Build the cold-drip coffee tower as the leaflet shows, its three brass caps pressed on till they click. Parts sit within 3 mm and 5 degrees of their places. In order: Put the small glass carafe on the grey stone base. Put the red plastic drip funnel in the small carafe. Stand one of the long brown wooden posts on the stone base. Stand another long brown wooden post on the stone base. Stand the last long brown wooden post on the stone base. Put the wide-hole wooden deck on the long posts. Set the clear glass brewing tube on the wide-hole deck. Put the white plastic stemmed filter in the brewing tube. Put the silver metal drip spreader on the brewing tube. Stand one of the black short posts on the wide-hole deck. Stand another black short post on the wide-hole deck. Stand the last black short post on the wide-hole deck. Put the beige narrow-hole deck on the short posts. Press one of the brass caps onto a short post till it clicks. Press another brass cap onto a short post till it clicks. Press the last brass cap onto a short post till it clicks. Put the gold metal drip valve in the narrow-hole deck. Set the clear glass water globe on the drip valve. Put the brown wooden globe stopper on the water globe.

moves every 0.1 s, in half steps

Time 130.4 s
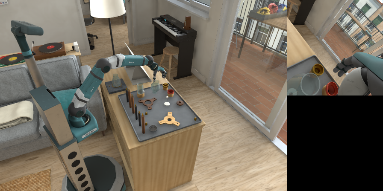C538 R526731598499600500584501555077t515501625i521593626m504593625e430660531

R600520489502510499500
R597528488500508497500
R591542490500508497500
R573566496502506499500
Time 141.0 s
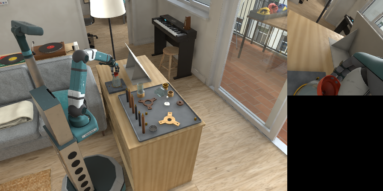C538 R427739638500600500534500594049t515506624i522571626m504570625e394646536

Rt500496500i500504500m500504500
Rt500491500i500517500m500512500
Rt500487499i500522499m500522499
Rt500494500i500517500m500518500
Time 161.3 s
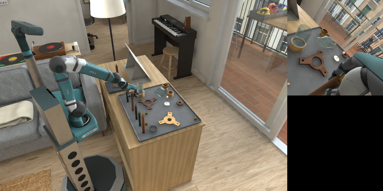C538 R471731542500600500591500541011t515531624i521560625m504554625e376636496

R499420498t501512497i499489497m500495499
R500410500t501513497m500496499
R500404500
R501400502t501514496i500489496
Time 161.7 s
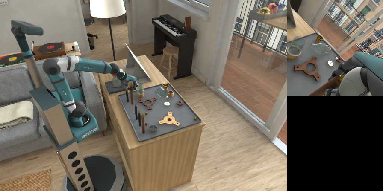C538 R470712542500600500591500541010t515531624i521560626m504553625e368637492

R501398502
R498408518500496500500t501515495i500488495
R489426544500488500500t502516495i499488495
R478452569500480500500t502517495
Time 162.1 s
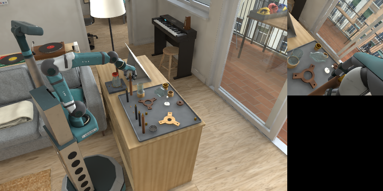C538 R469695548500600500589500546009t514532624i522560625m504552625e366638491

R469478588500474500500i498487495m501496498
R465494597500472500500
R463500601501472502500
R460500603501474502500
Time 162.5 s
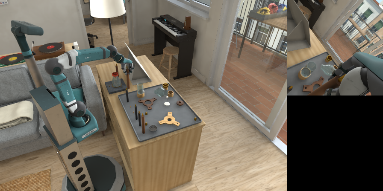C538 R463693566500600499578500562009t514532624i521560625m505552625e371637491

R460500606503474500500
R460500603503476500500
R461500601503476500500
R459500599501478502500
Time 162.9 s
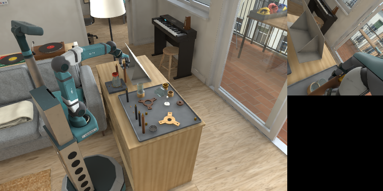C538 R456693586500600499567500575009t514532624i521560625m505552625e379636496

R459502602501478502500
R457502603503478500500
R459502602502480499500
R459502599503482500500t503517495i499486495m500497499
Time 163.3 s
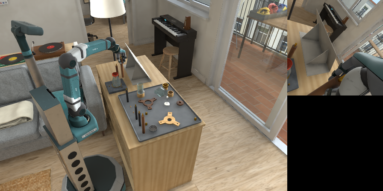C538 R449693606500600499555501584009t514532624i521560625m505552625e386636505

R461504598503482500500
R463520590500484500500
R467546579500486500500
R476574556503492500500
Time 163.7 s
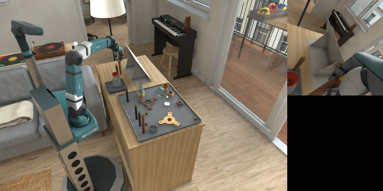C538 R442699623500600499546501589009t515532624i521560626m504552625e391639517

R483592529
R492596506
R497592500
R499580498
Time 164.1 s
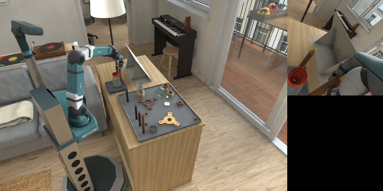C538 R441718625500600500545500589009t515532624i521560626m504552625e393640521

R499568498
R499554498
R502538499
R502524499
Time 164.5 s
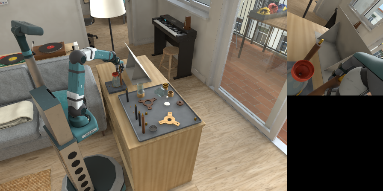C538 R441728625500600500545500589009t515532624i521560626m504552625e394641524

hold
hold
hold
hold
R500504500
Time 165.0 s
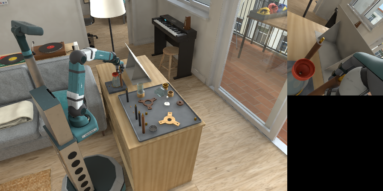C538 R441729625500600500545500589009t515532624i521560626m504552625e394641525

R500510500503502500500
R502514499504504499500
R503512498504504499500
R502508499503502500500
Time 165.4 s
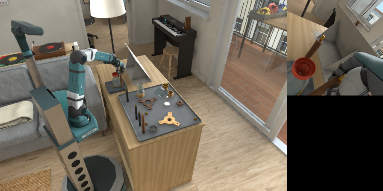C538 R441731625500600503547497588009t515532624i521560626m504552625e395642525

hold
R500500500t501517494i499485494m500498499
hold
hold
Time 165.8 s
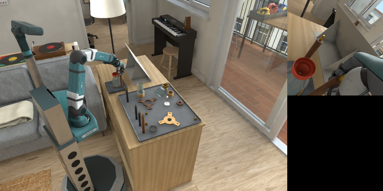C538 R441731625500600503547497588009t514532624i521560625m504552625e395642525

R500502500
R500506500
R502508499
R502510499
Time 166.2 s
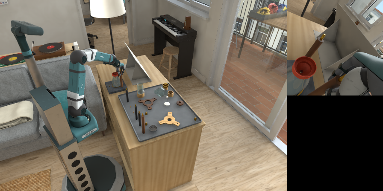C538 R442733625500600503547497588009t514532624i521560625m504552625e395642525

R502510499
R499512498
R499512498
R499510498
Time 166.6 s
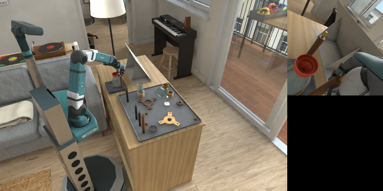C538 R441735625500600503547497588009t514532624i521560625m504552625e395642526

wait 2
Rt502512496i499489496m500499499
Rt501504499i500496499m500499500
Rt500499500i500501500m500501500
Rt500497500i500503500m500503500
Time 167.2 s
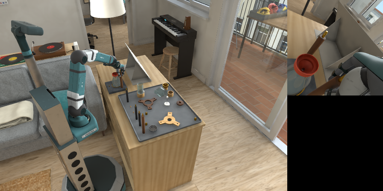C538 R441735625500600503547497588011t514531624i521561626m504553625e395642526

Rt500495500i500505500m500506500
Rt500484500i500516499m500522500
Rt501487500i500514500m500518500
Rt501493500i500509500m500514500
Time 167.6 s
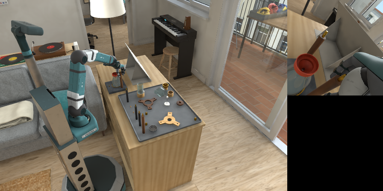C538 R441735625500600503547497588038t514519624i521574625m504570625e395642526

Rm500506500
hold
hold
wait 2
R500488500
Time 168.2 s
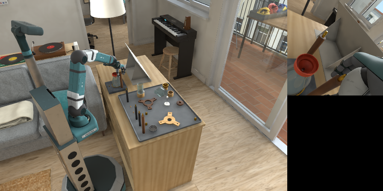C538 R441735625500600503547497588042t515518624i521576625m504575625e395642526

R500474500
R500456500
R500444500
R500428500
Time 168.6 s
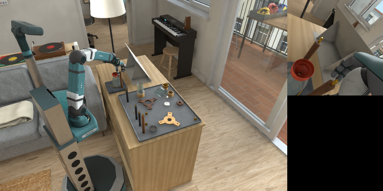C538 R441727625500600503547497588042t515518624i521576625m504575625e394641523

R502418496500500500500
R509416481500504500500
R517428461500506500500
R527458434500510500500
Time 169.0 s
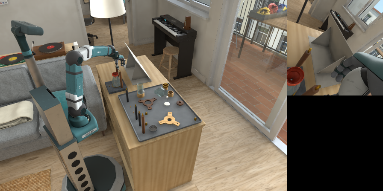C538 R443711621500600503549497587042t515518624i521576625m504575625e391639517

R534486416498514501500
R537502403498518501500
R538504400498518501500
R538502400497518500500
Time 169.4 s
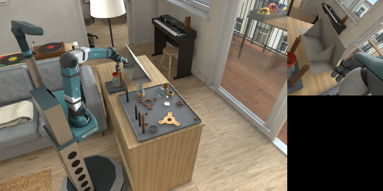C538 R449710603500600503559497581042t515518624i521576625m504575625e386636505

R536500402497520500500
R536500402498522501500
R538500400498522501500
R541500398497522500500
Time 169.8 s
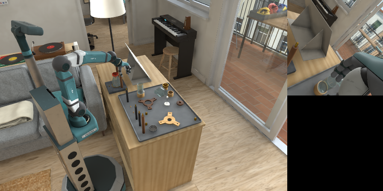C538 R456710583500600503570498571042t515518624i521576625m504575625e379636496

R542500400497524500500
R542500400499526498500
R543498397497526500500
R541500398497526500500
